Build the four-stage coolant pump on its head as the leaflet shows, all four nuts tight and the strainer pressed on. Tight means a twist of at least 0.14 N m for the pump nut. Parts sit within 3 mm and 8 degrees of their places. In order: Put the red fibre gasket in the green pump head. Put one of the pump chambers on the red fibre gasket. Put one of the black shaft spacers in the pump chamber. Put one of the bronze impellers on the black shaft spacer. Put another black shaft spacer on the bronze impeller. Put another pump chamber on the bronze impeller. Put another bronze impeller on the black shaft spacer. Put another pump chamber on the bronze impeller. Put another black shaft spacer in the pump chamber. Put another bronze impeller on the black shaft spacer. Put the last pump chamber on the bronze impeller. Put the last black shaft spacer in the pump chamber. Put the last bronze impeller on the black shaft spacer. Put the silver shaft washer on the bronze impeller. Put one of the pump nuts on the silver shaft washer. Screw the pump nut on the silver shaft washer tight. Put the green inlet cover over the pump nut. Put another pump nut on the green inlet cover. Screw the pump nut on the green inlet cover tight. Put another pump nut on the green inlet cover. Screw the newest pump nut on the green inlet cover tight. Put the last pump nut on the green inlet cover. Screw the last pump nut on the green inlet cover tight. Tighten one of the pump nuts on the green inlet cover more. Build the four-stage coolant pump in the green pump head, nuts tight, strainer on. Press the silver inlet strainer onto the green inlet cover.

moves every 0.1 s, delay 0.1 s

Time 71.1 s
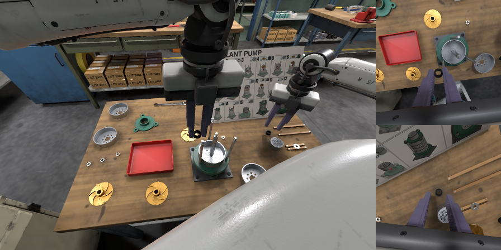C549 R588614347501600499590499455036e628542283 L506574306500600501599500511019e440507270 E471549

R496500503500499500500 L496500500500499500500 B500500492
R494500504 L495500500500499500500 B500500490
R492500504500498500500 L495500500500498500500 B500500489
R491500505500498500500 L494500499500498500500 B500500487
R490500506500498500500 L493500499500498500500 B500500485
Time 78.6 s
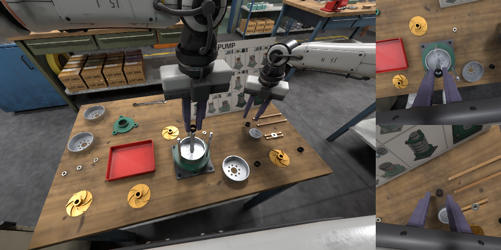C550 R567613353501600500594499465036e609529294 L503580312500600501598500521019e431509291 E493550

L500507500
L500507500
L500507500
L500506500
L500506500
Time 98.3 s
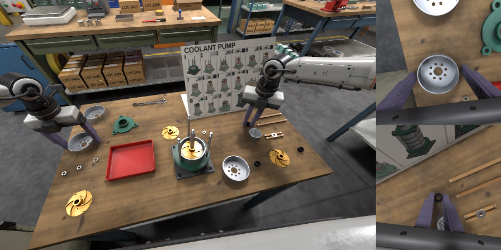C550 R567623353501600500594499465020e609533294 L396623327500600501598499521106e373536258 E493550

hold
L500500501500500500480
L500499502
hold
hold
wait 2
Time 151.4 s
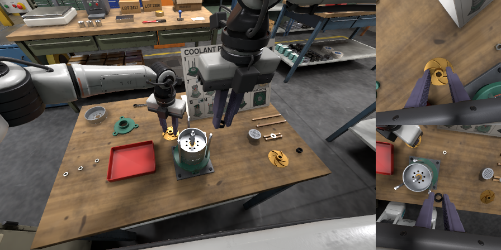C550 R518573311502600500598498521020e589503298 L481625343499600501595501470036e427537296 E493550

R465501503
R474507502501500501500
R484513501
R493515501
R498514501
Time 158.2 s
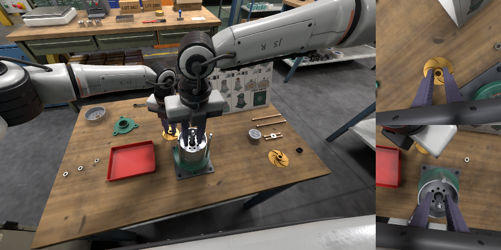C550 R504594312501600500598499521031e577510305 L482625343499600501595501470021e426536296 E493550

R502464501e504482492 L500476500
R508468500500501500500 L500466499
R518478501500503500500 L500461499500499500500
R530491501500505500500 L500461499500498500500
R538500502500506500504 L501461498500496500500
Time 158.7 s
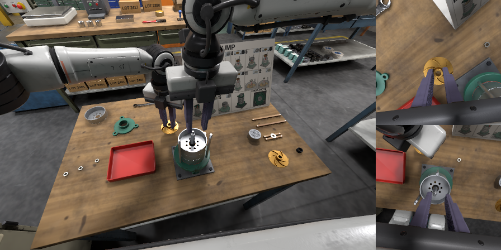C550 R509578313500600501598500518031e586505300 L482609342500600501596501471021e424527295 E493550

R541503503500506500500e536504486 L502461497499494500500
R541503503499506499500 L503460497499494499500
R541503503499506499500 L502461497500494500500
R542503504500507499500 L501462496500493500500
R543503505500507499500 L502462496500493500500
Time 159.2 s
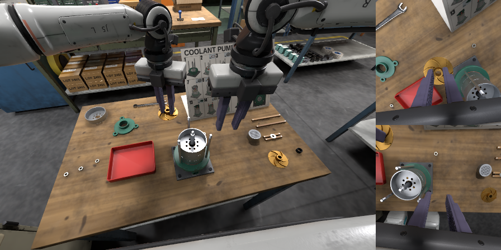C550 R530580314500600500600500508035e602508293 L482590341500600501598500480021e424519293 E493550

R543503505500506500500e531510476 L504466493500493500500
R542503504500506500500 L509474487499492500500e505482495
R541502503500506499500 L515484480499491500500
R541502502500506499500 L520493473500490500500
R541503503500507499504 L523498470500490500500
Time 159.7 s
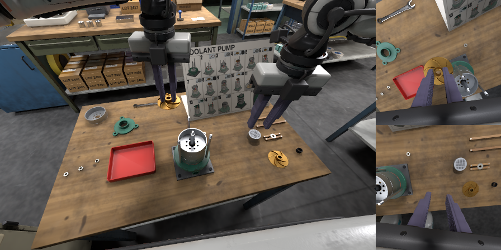C550 R553582316500600500600500495035e619515280 L486574335500600500600500495021e425509291 E493550

R541503503500507499500 L524500469500490500500
R541504504500506499500 L524501469500490500500
R540507504500505499500 L524500469499490500500
R539513504500504499497 L521503473499491500500
R538519503 L515510481500494499500
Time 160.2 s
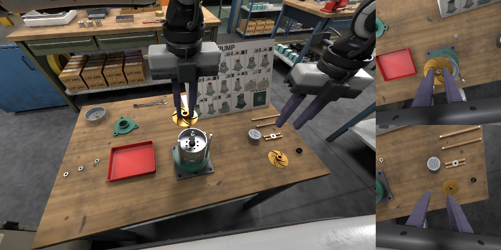C550 R576584318500600500599500484039e630524266 L499574318500600501599500515021e430505290 E493550

R537522502 L508514490500497499500e503501500
R535523502 L502514496
R534523503 L500510499
R534523503 L500505500
R533524502
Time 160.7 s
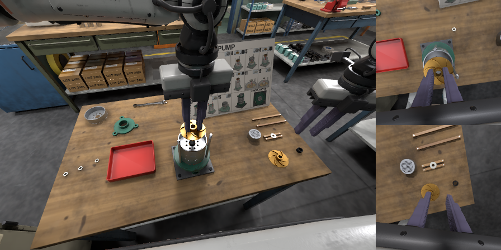C550 R596595319500600500598500482036e635532255 L503580312500600501598500521021e432505290 E493550

R529524502
R522528502
R513534501
R505536500
R501534501
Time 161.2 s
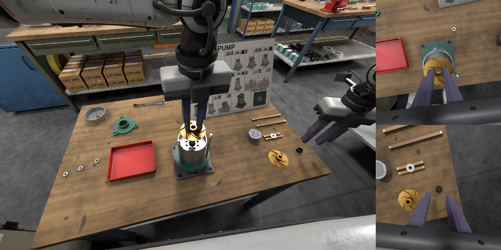C550 R610611320501600500598499482036e636536250 L503580312500600501598500520021e432505290 E493550

R499529501
R499521500
R500513500
hold
R500501500
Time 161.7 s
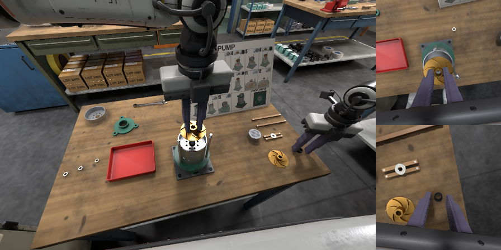C550 R610625320501600500598499482036e635537253 L503580312500600501598500520021e432505290 E493550

hold
hold
L500501501
L500503501
L500505500
L499506500
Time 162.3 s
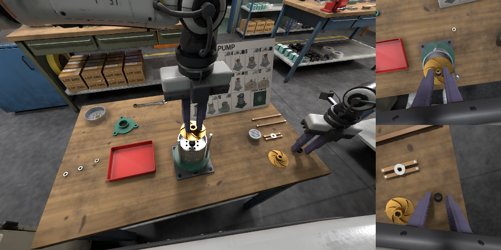C550 R610625320501600500598499482036e635537253 L503581312500600501598500520021e432506290 E493550

L499507500
L500506500
L500503500
hold
L500500500500499500500
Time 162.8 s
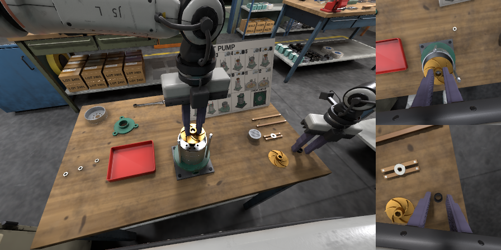C550 R610625320501600500598499482036e635537253 L503584312500600501598500520021e432507291 E493550

hold
hold
L500500501
L500502501
L500503500
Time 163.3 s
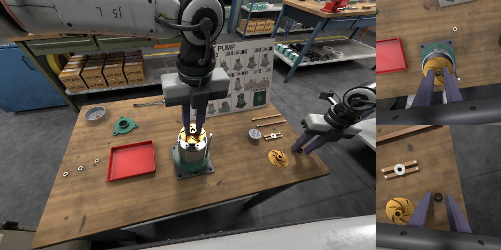C550 R610625320501600500598499482036e635537253 L503584312500600501598500521021e432507291 E493550

L501503500
L501503501
L500503501
L500502501
hold
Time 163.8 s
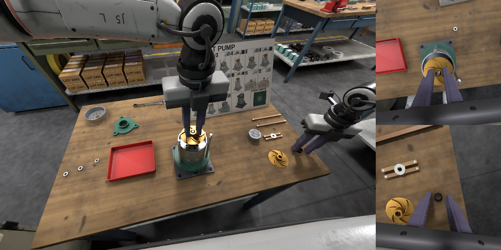C550 R610625320501600500598499482036e635537253 L503586312500600500598500521021e432508291 E493550

hold
hold
L500502501
L501506501
L501510500
L500513500
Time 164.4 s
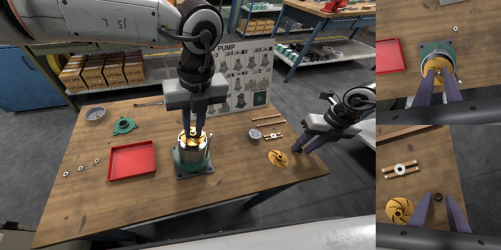C550 R610625320501600500598499482036e636537253 L503588312500600500598500521021e432509292 E493550

L500514500
L500512500
L500508500
L500506500
L501504500
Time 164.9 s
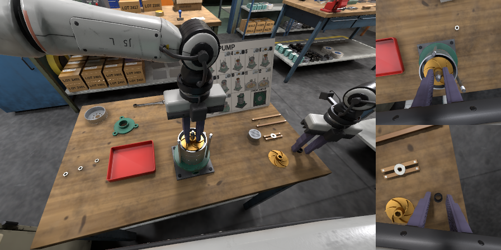C550 R610625320501600500598499482036e635537253 L503594312500600501598500521021e432512293 E493550

L501503500
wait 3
L500501500500500500511
hold
L500500500
hold
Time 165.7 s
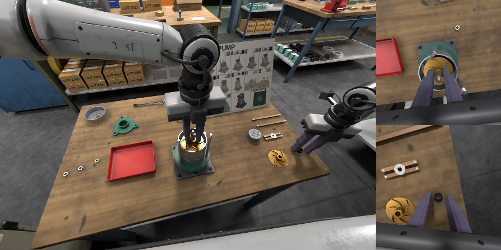C550 R610625320501600500598499482036e635537253 L503595312500600501598500521021e432513293 E493550

hold
L500500500
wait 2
L500495500
L500487500
L500476500
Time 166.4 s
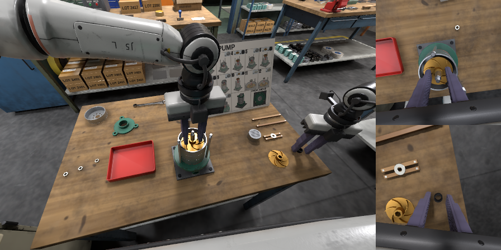C550 R610625320501600500598499482036e635537253 L503594312500600501598500521032e432512293 E493550

L500466500e500482493
L495467502500500500505
L485477507500499500500
L473489512499497500513
L465499515499496500500
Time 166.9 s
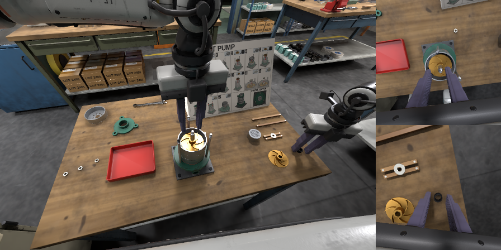C550 R610625320501600500598499482036e635537253 L500579314500600501598500522032e429505290 E493550

L462504516500496500511
L461504517500496500500
L461504518500496501508e475503493
L462505518500496501500
L462505518500496501508
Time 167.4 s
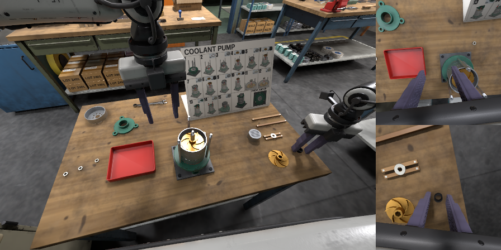C550 R610625320501600500598499482036e636537253 L480580323500600500596500529062e414508287 E493550

L460506519500496500500
L460506519500496500508
L461505518500496501500
L462505518501496501505
L463508518501496500500e487505493
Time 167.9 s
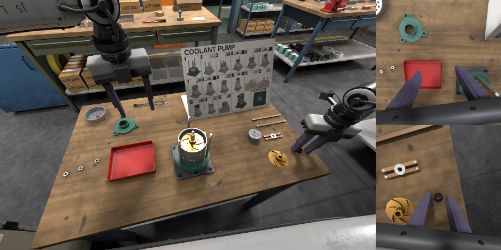C550 R610626320501600500598499482036e636537253 L458583333500600500593500536078e403512283 E493550

L463512517500497500505
L463513516500497501500
L462514515500496501504
L462514516500496500500
L462514516500496500505
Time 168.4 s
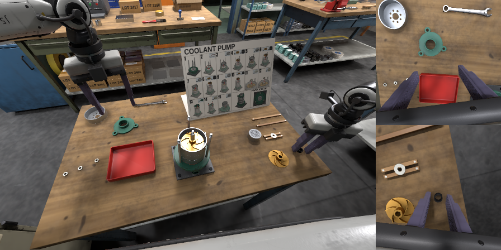C550 R610625320501600500598499482036e635537253 L435590343500600500590500543092e395518280 E493550

L463514516501496500500
L463513516501496501504
L463513516501496501500
L466512515500496500503
L469510513500497500500
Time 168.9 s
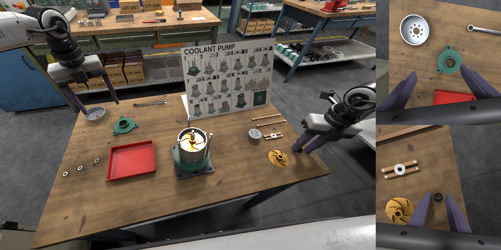C550 R610625320501600500598499482036e635537253 L417597351500600500587500549101e394523280 E493550

L476508511501498501500
L482507508501498501500
L489504505
L496502502
L499500501500499501505
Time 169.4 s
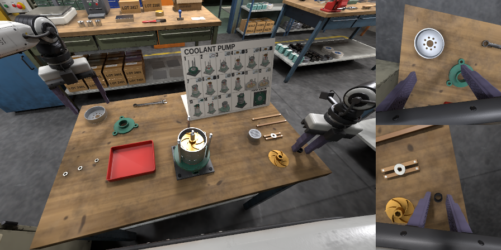C550 R610625320501600500598499482036e635537253 L404601356500600500585500553104e395527282 E493550

Le501496501
L500500500500500500500
hold
L500501500500500500497
hold
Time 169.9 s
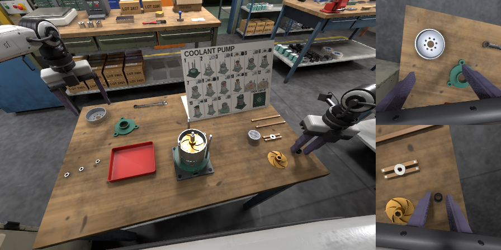C550 R610627320501600500598499482036e635537253 L404603356500600500584500553109e396528282 E493550

hold
L500500500500500500507
hold
R499500501 L499500499 B500500499
R498500503 L497500498 B500500496
R497500504500499500500 L495500497500499500500 B500500492
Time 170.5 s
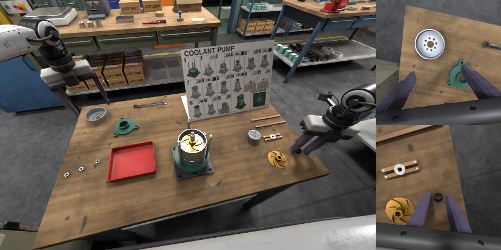C550 R610627321501600500598499482036e635536254 L404603356500600500584500554106e395528282 E493550

R496500504 L494500496 B500500488
R494500505500498500500 L493499495500498500500 B500500484
R492500507500498500500 L491499493500498500500 B500500482
R491500509500498500500 L488500491500498500500 B500500480
R489500511500497500500 L485501489500497500500 B500500480
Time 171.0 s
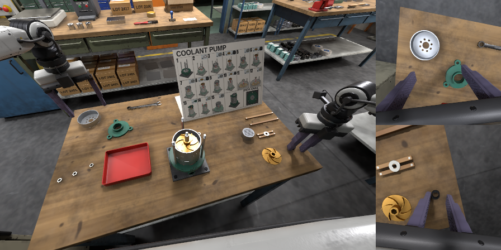C550 R607627323501600500599499484036e634536257 L400603354500600500583500556106e392528279 E493550

R487500512500496500500 L484500488500496500500 B500500481
R486499512500496500500 L484500487500496500500 B500500483
R486499511500497500500 L485500487500497500500 B500500485
R488500510500497500500 L486500489500497500500 B500500488
R490501509 L488500491 B500500493
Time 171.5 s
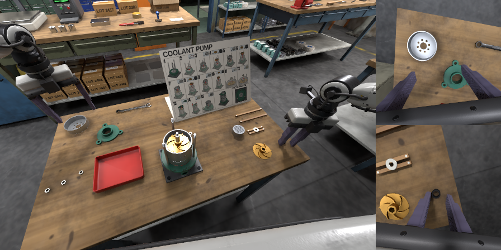C550 R600627330501600500600499491036e631535266 L392603347500600501579500561106e385527273 E493550

R491500508500498500500 L490500491500498500500 B500500497
R492499506500498500500 L491500492500498500500
R494500504 L494500494
R496500503500499501500 L496500496499499500500
L499500499
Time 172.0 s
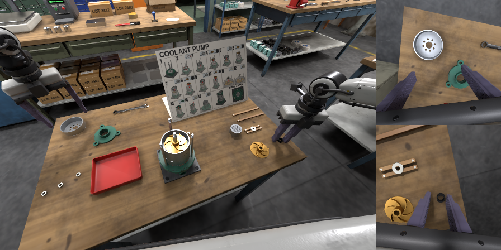C550 R595627333501600500600499494036e628534271 L386603343499600501577500564106e380527268 E493550

hold
hold
hold
L495504503
L489508507
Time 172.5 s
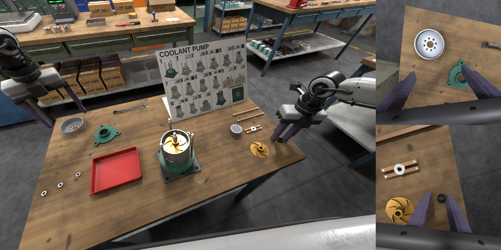C550 R595627334500600500600500495036e628534271 L385604343499600500577501564106e381528269 E493550

L483511512
L478513515
L478516515
L480518513
L486522509
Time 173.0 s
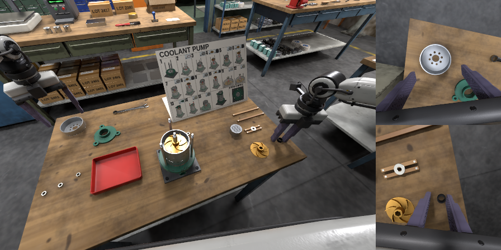C550 R595627334500600500600500495036e628534271 L375611350500600500577500564106e389534277 E493550

L492525505
L496526503
L499524501
L500520501
L499514500501499500500
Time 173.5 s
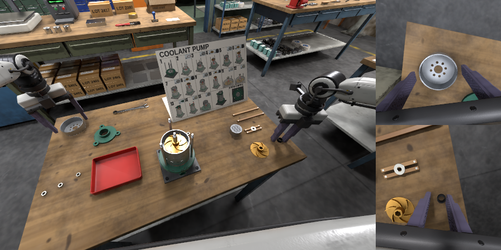C550 R595627334500600500600500495036e628534271 L373624351500600500577500564106e392541280 E493550

L500508500
L500502500500500500500
hold
hold
L500500500500500500482
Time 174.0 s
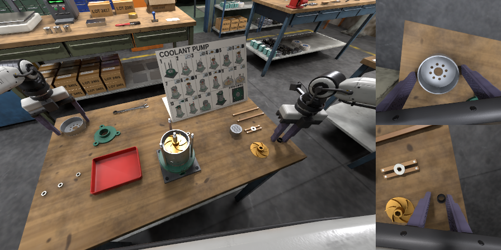C550 R595627334500600500600500495036e628534271 L373626351500600500576500564106e393543281 E493550

hold
hold
hold
hold
L500500500500500500497
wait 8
L500491500
L501482499
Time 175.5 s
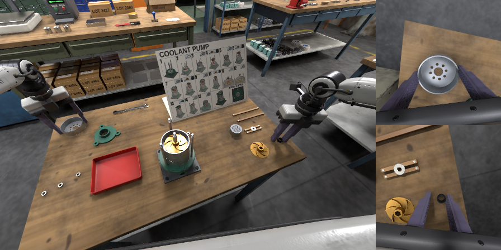C550 R595627334500600500600500495036e628534271 L373626351500600500576500564090e393543281 E493550

L502470499
L502462498
L506462497
L512467494500501500500
L521475492500502500500
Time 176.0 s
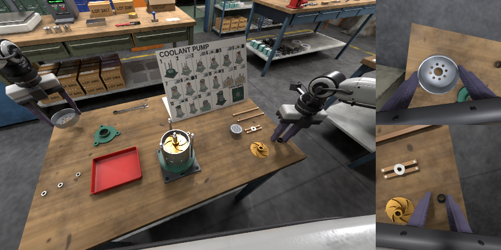C550 R595627334500600500600500495036e628534271 L374611351500600500576500565090e388534277 E493550

L528481490500503499500
L532484488499504499500
L533484487499504499500e493486490
L534484488500503500500
L534484488500503500500
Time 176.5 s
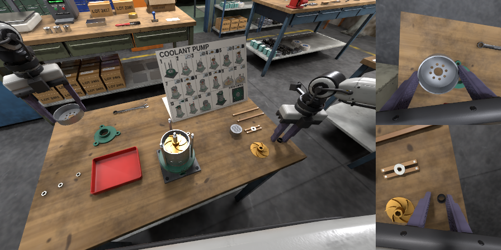C550 R595627334500600500600500495036e628535271 L389601345499600500580500560090e382527270 E493550

L534485488500504499500
L535485489500504499500
L535486488499503499500
L535486488499503499500
L535485489500504500500
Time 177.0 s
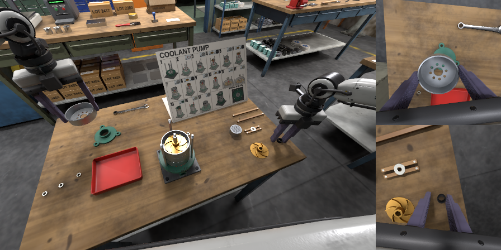C550 R595627334500600500600500495036e628535271 L410593338500600500584500554090e382522268 E493550

L535484488500504500500e507489503
L535485488499504500500
L535486488500504499500
L535486488500503499500
L535486487500503500500
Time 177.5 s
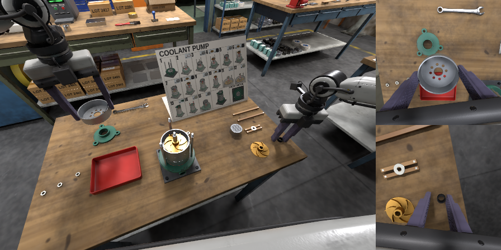C550 R595626334500600500600500495036e628534271 L429583331500600501588500548090e386516270 E493550

L535485488500504500500
L536485488500504500500e513487509
L535487488499503499500
L534488489500503499500
L534492489500503500500
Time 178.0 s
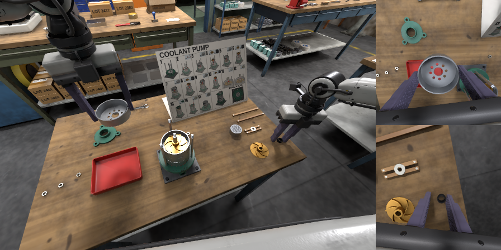C550 R595627334500600500600500495036e628535271 L447578325500600501590500543090e391512275 E493550

L536495489500503500500
L538499488e521492511
L538501488500502499500
L537500489500502500500
L537498489500502500500
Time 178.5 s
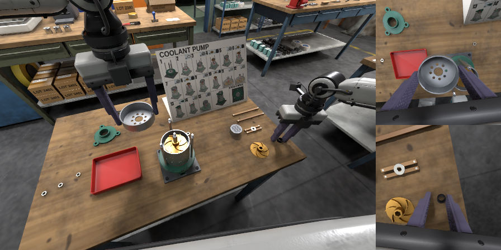C550 R595627334500600500600500495036e628534271 L467576318500600501592500538090e402507281 E493550

L538498489500502500500
L538499489500502499500
L532501491500502499500e524496507
L524504494
L513508496
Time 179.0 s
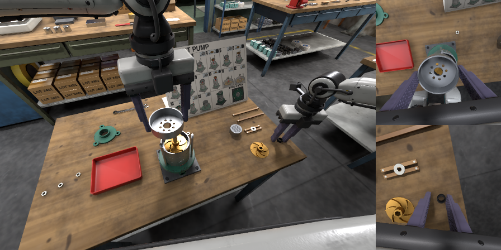C550 R595627334500600500600500495036e628534271 L487576313500600500594500535090e417505287 E493550

L503510498
L499507500
hold
hold
hold
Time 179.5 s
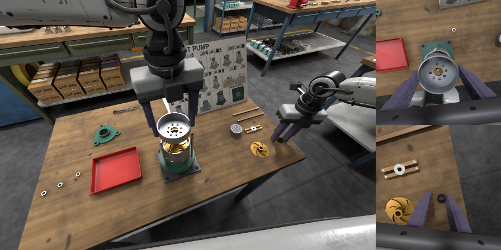C550 R595626334500600500600500495036e628534271 L490579312500600501594500535090e419506288 E493550

L499503499
L499508499
L499513500
L499517500
L499518500
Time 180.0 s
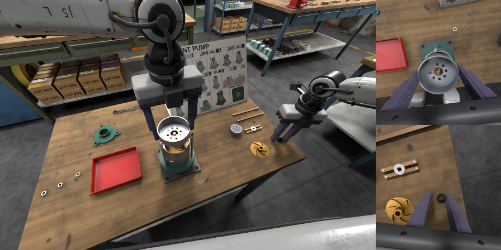C550 R595626334500600500600500495036e628534271 L490585312500600501594500535090e419509289 E493550

L499516500
L500511501
L500508500
hold
hold
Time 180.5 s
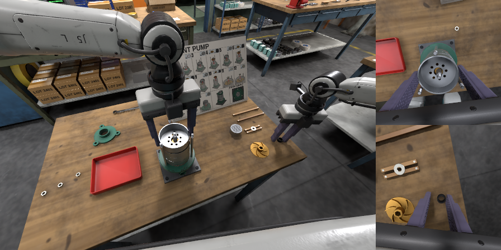C550 R595626334500600500600500495036e628534271 L490591312500600500594500535090e419512290 E493550

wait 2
L501499500
L502500501
L502501501
L501503500500501500514
hold
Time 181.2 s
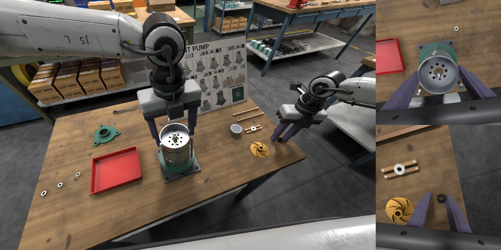C550 R595626334500600500600500495036e628534271 L490592312500600501594500535090e419512290 E493550

hold
hold
L500500500500500500510
hold
hold
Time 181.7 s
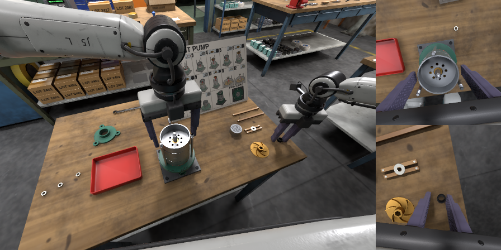C550 R595626334500600500600500495036e628534271 L490592312500600501594500534104e419513290 E493550

hold
hold
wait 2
R503500499
R506500499500500500493
R505500499
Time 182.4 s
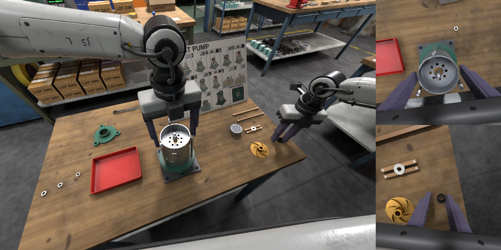C550 R595626333500600500600500495036e628534271 L490592312500600501594500534100e419513290 E493550

hold
hold
hold
hold
R500500500500500500490
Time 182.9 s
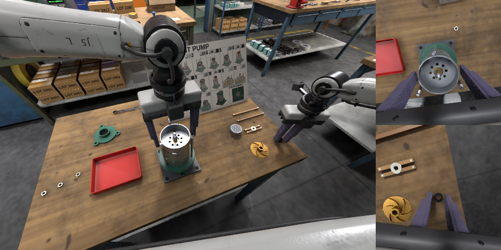C550 R597626333500600500600500495029e629535270 L490592312500600501594500534100e419513290 E493550

hold
R500500500500500500497
hold
hold
hold
R500500500500500500496
R500500500500500500508
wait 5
R500491500 L500491499
R500481499 L499481499e500488496
R500471499 L496474501
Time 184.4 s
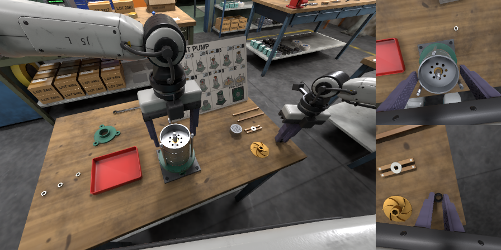C550 R597625333500600500600500495019e629534269 L490591312500600501594500534100e419512290 E493550

R500466500 L491473502500499500493
R498463501 L481483506500497500500
R494463500 L470495511499495500486
R485468498499498500500 L464502514499495500500
R476475496499496500500 L462504515500495501486
